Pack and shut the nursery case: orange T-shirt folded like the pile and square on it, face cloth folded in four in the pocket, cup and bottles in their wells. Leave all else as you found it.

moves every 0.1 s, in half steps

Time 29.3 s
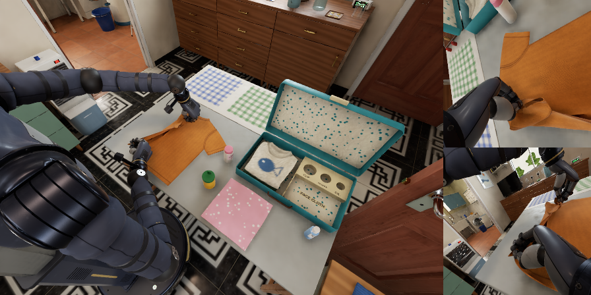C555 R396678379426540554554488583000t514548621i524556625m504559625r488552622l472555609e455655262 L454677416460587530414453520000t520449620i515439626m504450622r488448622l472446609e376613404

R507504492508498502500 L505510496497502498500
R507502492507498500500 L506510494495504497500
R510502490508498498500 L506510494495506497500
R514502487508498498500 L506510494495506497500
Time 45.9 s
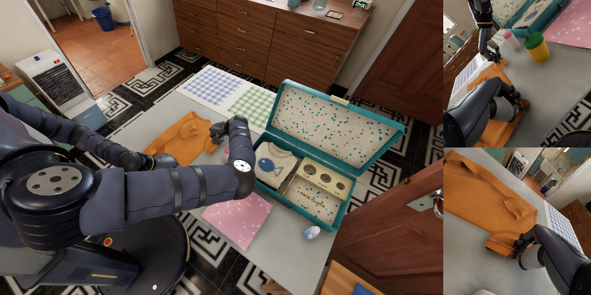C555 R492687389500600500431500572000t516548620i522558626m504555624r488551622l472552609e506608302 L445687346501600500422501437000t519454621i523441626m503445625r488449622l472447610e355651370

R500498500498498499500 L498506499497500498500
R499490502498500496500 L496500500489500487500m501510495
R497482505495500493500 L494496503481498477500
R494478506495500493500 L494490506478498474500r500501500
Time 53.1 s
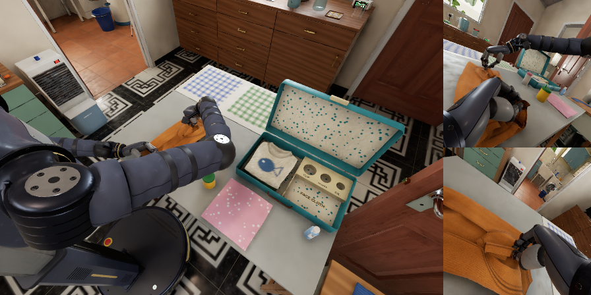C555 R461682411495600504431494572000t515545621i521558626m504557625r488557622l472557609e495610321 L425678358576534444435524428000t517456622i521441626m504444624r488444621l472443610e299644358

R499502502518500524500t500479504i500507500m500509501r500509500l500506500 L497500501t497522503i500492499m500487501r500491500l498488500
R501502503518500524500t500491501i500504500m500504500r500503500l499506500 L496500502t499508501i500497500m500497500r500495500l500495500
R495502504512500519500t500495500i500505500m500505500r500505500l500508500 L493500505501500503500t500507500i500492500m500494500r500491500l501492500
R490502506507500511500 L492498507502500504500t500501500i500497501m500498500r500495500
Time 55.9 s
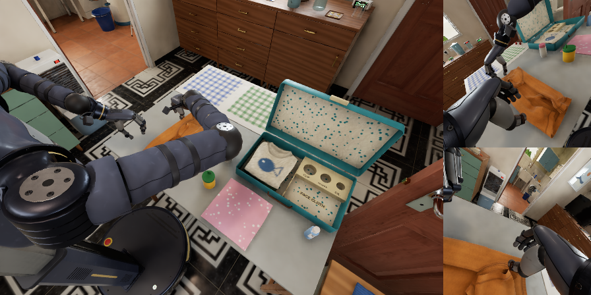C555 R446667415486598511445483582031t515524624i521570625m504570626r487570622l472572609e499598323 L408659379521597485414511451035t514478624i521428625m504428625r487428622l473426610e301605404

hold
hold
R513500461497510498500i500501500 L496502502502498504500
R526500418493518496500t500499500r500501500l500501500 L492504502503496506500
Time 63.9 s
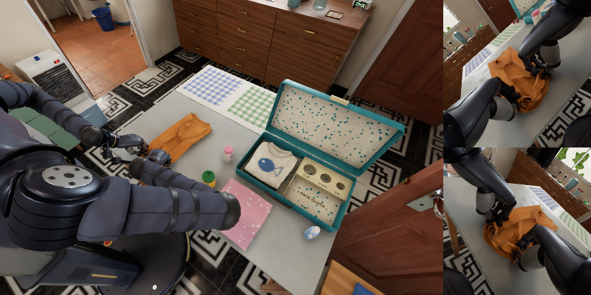C555 R428687357490599507517495598000t516545621i516560625m503559625r487553622l472555609e498627289 L407686370509599494419504442000t513448619i523442626m503443625r487450622l473448609e313624399

Lt506476485
hold
R503506499 L502500501i495522490
R503496499 L502490501
R503482502498502499500 L501478503
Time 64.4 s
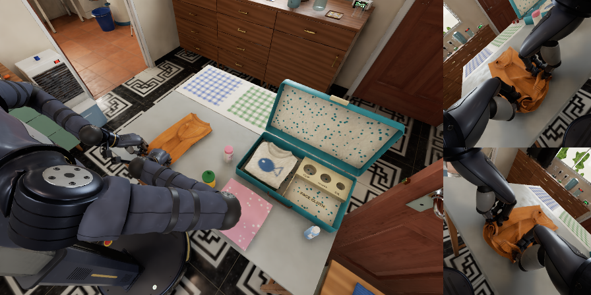C555 R428686357491599506517495598000t516545621i516560625m503559625r487553622l472555609e498627289 L407685370509599494419504442000t514448619i523443626m504443626r487450622l473448609e313624399

R504472505i504476490 L503470506i496523489
R506468506500502500500 L504468509500502500500
R509468508 L507466511
R510468510m502488495e512482511 L508468514
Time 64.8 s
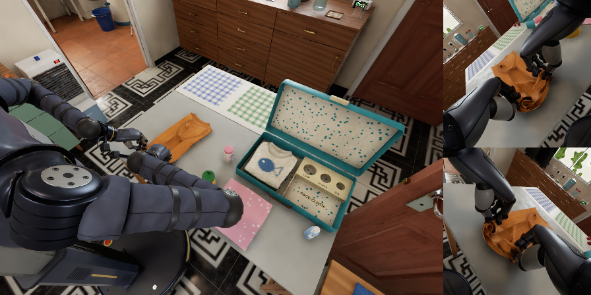C555 R429679358491599507519495598000t517545621i518560626m503559625r487553622l472555609e500625290 L408678372509599494418504442000t514448619i523443626m504443625r487450622l473448609e313621401

R509470512t503528484r500499500e511480513 L510468515500502500500
R511470513500502500500e509482512 L511470518
R512470516499504502500 L512470519497502501500
R512470519496504502500l501499500 L513470521496502502500
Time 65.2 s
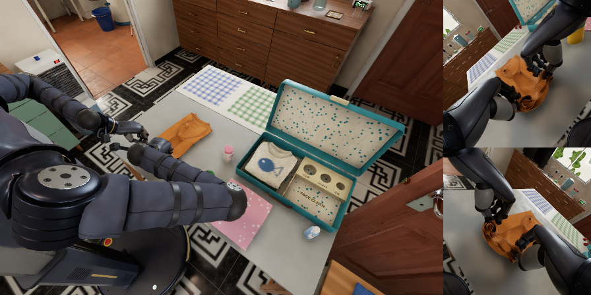C555 R432672361490599506520496598000t517545621i519560626m504559625r487552622l472555609e502621293 L410671376508599493418503443000t514448619i523443626m504443625r487450622l473448609e314618404

R516468523494502503500 L517468526496504502500
R519466527495502504500 L520470530496504502500e512468523
R523468532495504504500 L521470535495504504500
R525470533495504504500 L523470541495504504500
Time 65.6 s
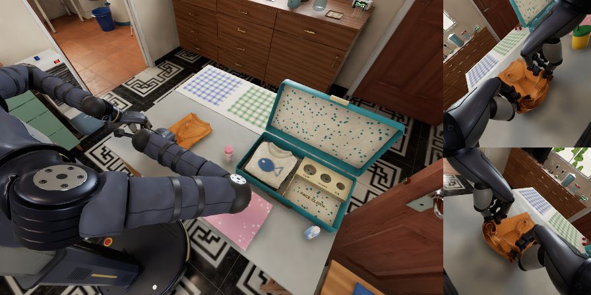C555 R435666366488599503522500597000t517545621i519560626m504559625r487552622l473554609e504616296 L414666382506599490416500445000t514448619i523443626m504443625r487450622l473448609e317611408

R527472534496504502500 L526472543494502503500
R529476533495504501500 L527476541494502503500
R531480534493504505500e510472515 L532478541494504503500
R533480535493506505500e514470512 L532478544494506506500
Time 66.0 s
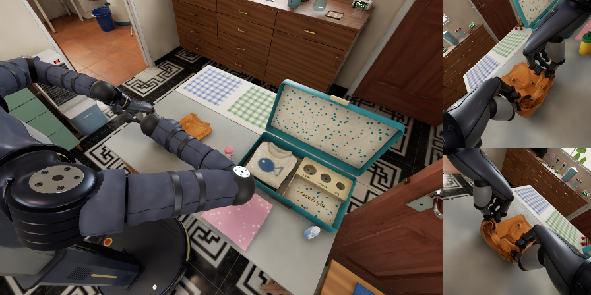C555 R442660375485599498526506596000t517545621i519560626m504559625r487552622l473554609e506611299 L420660392502599484415494448000t514448619i523443626m504443626r487450622l473448609e321606412

R535480539492506507500 L536480546493506505500
R536480542492506507500 L538484550492506507500
R536486542492506507500 L535492551492506507500
R532492541493506508500 L533494547492506507500e534480513
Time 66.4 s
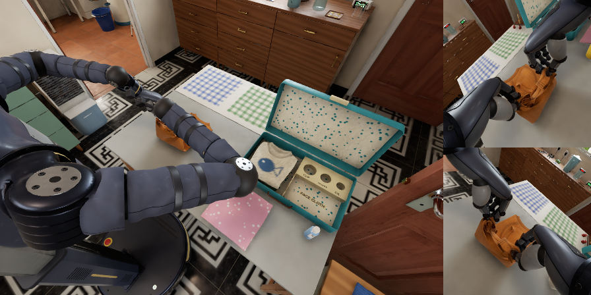C555 R450657383479598493530513595000t517545621i519560626m504559625r487552622l473554609e507606302 L428657402497597478413486453000t514448619i523443626m504443626r487450622l473448609e328602415

R529498538493506508500 L531498543492506507500
R528504535492506507500 L528504539492506507500
R528512532492504507500 L528510535492504507500
R526516531492504507500 L528512532493504508500
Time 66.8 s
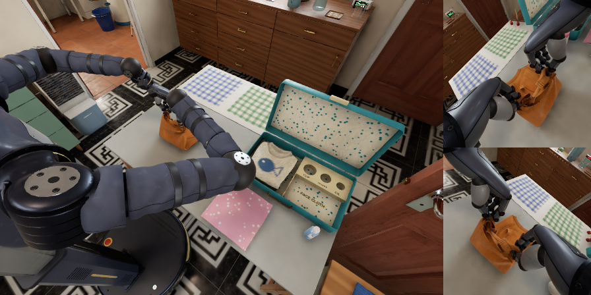C555 R456658391474596488532521593000t517545621i519560626m504559625r487552622l473554609e506605306 L434658410490595472412479457000t514448619i523443626m504443626r487450622l473448609e336600417

R527518529492506507500 L529516530493504508500
R526520527493506508500 L530522529492504507500
R524524526493504508500 L528526528492504507500
R523526525492504507500t503529483 L526526527493504508500
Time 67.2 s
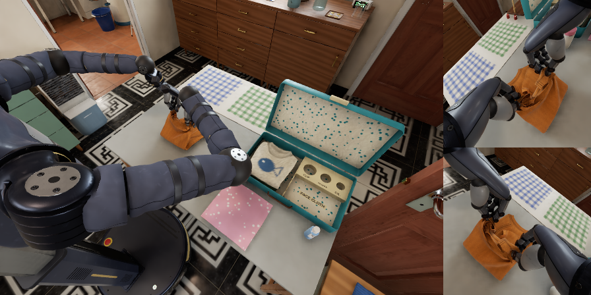C555 R461663396468593483534528590000t517545621i519560626m504559625r487552622l473554609e504606309 L440663416484593466412471462000t514448619i523443626m504443626r487450622l473448609e345602417

R521526524492504507500e491500520 L524524526494504506500
R520526521494504506500 L523524525494504506500
R519526518495504504500 L521526524494504506500
R516526516495504504500 L519528523497504505500
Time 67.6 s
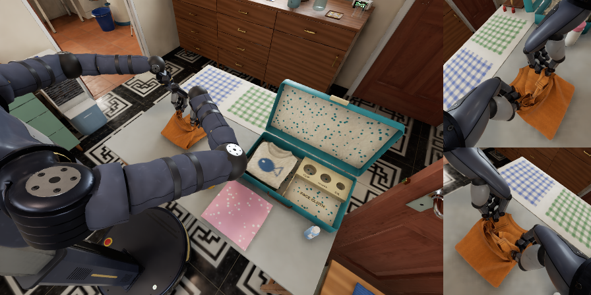C555 R465669401463591479535534587000t517545621i519560626m504559625r487552622l473554609e502607313 L445668421479590462413465466000t514448619i523443626m504443626r487450622l473448609e355604415

R514528515494504506500 L517530519497502505500
R513526514494502506500i501476490 L514530515495502504500
R508516509 L508520509496502502500
R502506504500502500500
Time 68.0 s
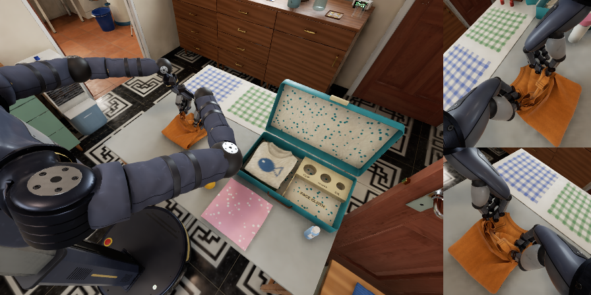C555 R467673403460589477535538586000t518544621i520559626m504559625r487552622l473554609e499609316 L447673424475588460413462469000t514448619i523443626m504443626r487450622l473448609e363606412

L500498500
hold
hold
hold
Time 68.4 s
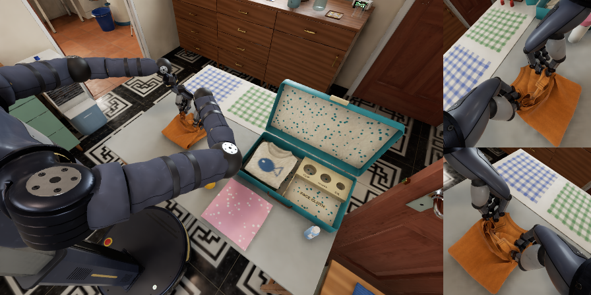C555 R467673403460589477535538585000t518544621i521559626m504559625r487552622l473554609e499609316 L447673424476589460413462468000t514448619i523443626m504443626r487450622l473448609e363606412

R503506502505500496500 L502504504505500496500
R504510500508500491500 L506508506508502493500
R504512500509500489500 L504512505509502492500
R503510502509502492500 L504510505509500489500e486500504
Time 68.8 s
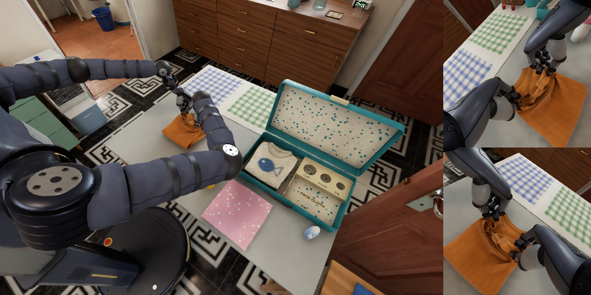C555 R468675404465592482538531587000t518544621i521559626m504559625r487552622l473554609e499610315 L448675425480592466411468467000t514448619i523443626m504443626r487450622l473448609e362607412

R504510505509502492500 L503510506510500490500
R502510504509502489500 L504508505510502490500
R502510504509500489500 L502508501509502489500
R503508502510500490500 L501508503510500487500t506477486
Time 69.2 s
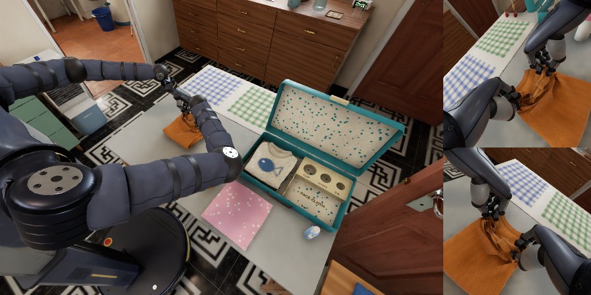C555 R469678405472595489540522589000t518544621i521560626m504559625r487552622l473554609e499611313 L449677426487595473409478466000t514448619i523443626m504443626r487450622l473448609e358608413

R502506501515500486500t501521489i499481492m500490496r500501500l499501500 L502506501513500485500t505485492i497518493m501509496r500498500l500498500
R500504500520500482500t499503499i500493497m500497498r500506500l500506500 L500504500518500481500t502503501i498507497m501503498r500494500l499494500
R499504502524500479500t498490502i501501499m500502499r500509500l501506499 L500504500518498476500t501518504i498497499m500496499r500489500l500492500
R499504502524498479500t498488503m500502500r500508500l500506500 L498506499519498474500t501518505i498498499m500498499r500493500
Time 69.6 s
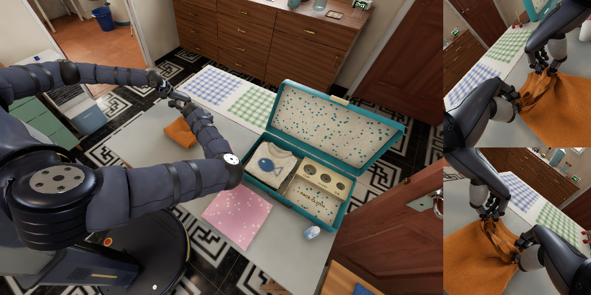C555 R470679406486599504542502591005t517539623i521560625m504559625r487559621l473559609e500614310 L450678427503599485407497464001t514457622i522442625m504441625r487442622l472441609e351610413

R499504502524498479500t497484503i501506500m500507501r500508500l500508500e498516483 L501504498519498474500t502524505i498492500m500492500r500491500l500493500
R501504503524498479500t498490501i500505500m500504500r500505500 L502506497518498476500t501511502i499495500m500495500r500496500l500494500
R503506506522498483500t500495500i500504500m500504500r500504500l500506500 L505506499516498477500t500506500i500495500m500495500r500494500l500493500
R506506510521496487500i500502500m500502500r500503500l500504500 L508506502513498477500m500498500l500495500
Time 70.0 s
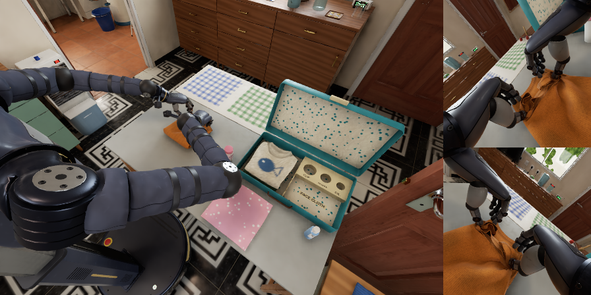C555 R470679407498598518540484590022t515528624i521565625m504564625r487565621l473566609e499618306 L451679427518598497408516463022t515472625i521436625m504436625r487436622l472435609e343615411

R509508517520496489500m500502500 L513508510512498479500i500498500m500498500r500497500
R513508521520496489500t500499500i500502500m500502500r500502500l500502500 L516508512512498479500t500501500i500498500m500498500r500498500l500497500
R514508524521496487500 L520504514512498479500l500498500
R515508522520496489500t500499500 L517504514511498481500
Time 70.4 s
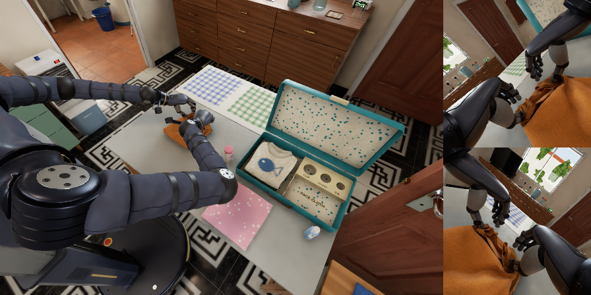C555 R474681413507593535534465587025t515527624i521567625m504567625r487568621l473569609e496623304 L456680431535593507413535464025t515473624i521433625m504433625r487432622l472430609e342623406

R516504523513496494500 L519502515507498488500
R521502524e499494513 L517502519
R523502525501498498500 L521500524501498498500
R522502526 L523500525500496500500
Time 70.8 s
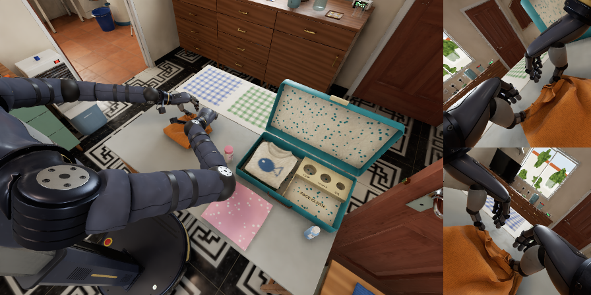C555 R478682418508592539531461587025t515527624i521567625m504567625r487568621l473569609e495623306 L460681435538592509415539464025t515473624i521433625m504433625r487432622l472430609e345624405

R520500525500498500500 L521500524
R521498524 L517502519
R516498516500498500500 L513500514501498498500
R509498508500496500500t500499500i500501500m500501500r500501500l500501500 L508498509500498500500t500501500i500499500m500499500r500499500l500499500
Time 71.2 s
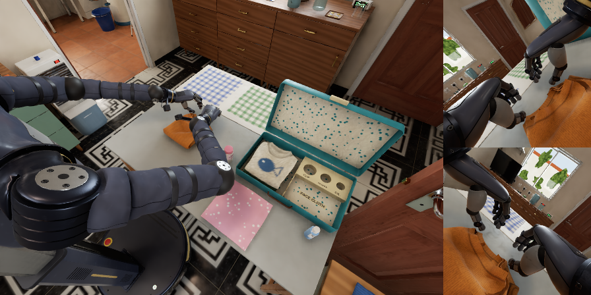C555 R482682423507592539530461587025t515527624i521567625m504567625r487568621l473569609e494622310 L464681439538592510416539463025t515473624i521433625m504433625r487432622l472430609e351623406

R504494500492494502500 L501496505499500509500
R503488495483492502500t500498500i500502500m500502500r500502500l500502500 L494488503497502517500t500502500i500498500m500498500r500498500l500498500
R499480490478490501500 L484480504495504520500l500499500e505440535
R495474485478488501500t500498500i500502500m500502500r500502500l500502500 L474474506494504522500t500502500i500498500m500498500r500498500l500498500
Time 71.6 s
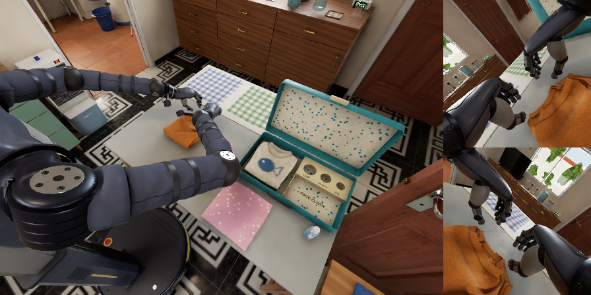C555 R482679421504596528524472593029t515525624i521569625m504569625r487570622l473571609e498614312 L461678440527596508411528464029t515475624i521431625m504431625r487430622l472428609e352615410

R490464481478488501500 L462466506494504522500
R487458474478490501500t500498500i500502500m500502500r500502500l500502500e526430511 L452460502494506522500t500502500i500498500m500498500r500498500l500498500
R482450467477490500500i500501500m500501500 L441450503494506522500
R480446463476488502500t500498500i500502500m500502500r500502500l500502500 L432442502494504522500t500502500i500498500m500498500r500498500l500498500
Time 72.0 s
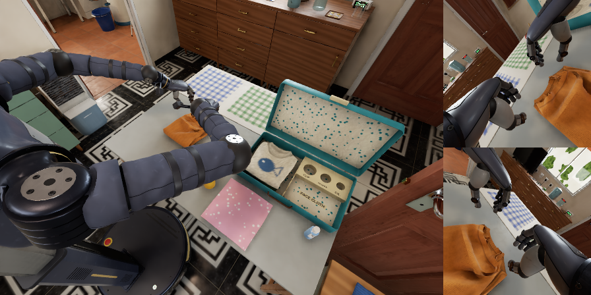C555 R479670414502599512517487598033t515523624i521571625m504571625r487572622l473573609e504600314 L449669441511599503407512466033t515477624i521429625m504429625r487428622l472426609e347602416

R476444458477488503500i500501500m500501500r500501500 L426440501495504520500i500499500l500499500
R474448457480490502500 L428444497495504520500
R484468472486494501500 L453464498496504514500
R494488490
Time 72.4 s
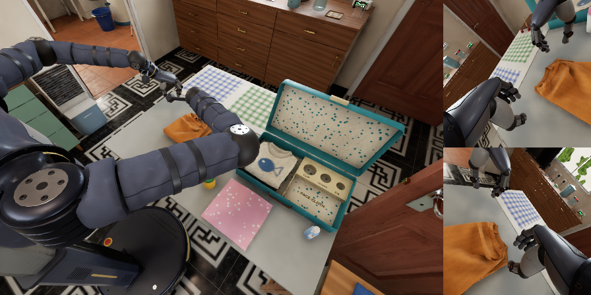C555 R474661407500600500511499599035t515522624i521572625m504572625r487573622l473574609e507590313 L437659440500600500405500468035t515478624i521428625m504428625r487427622l472426609e337593419

hold
hold
hold
hold
